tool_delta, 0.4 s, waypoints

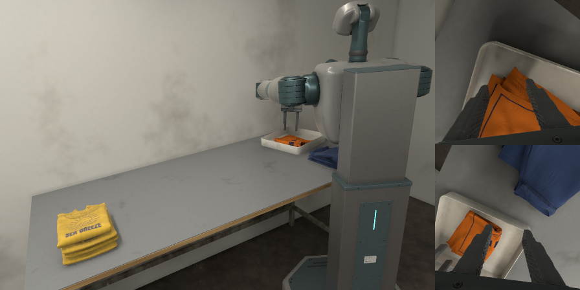R 521 445 1565, -13 97 18, -53 9 -84, 50. L 430 605 1873, -3 100 1, 94 3 -34, 61. Base. Camera 665, -3 34 94, 100 8 0

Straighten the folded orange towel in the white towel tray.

R500500500500500500499 L495500531498499458498 B500500500
